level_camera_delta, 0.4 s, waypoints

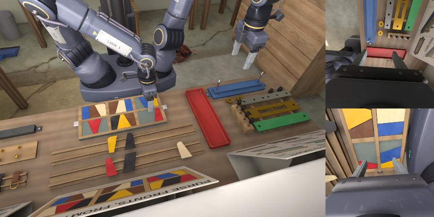R -45 630 557, 0 100 0, -26 0 96, 75. L 292 442 603, 0 100 0, 26 0 -97, 75. Camera 674, 2 77 64, 100 -2 0

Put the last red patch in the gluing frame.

R434499357500500500500 L500500500500500500500
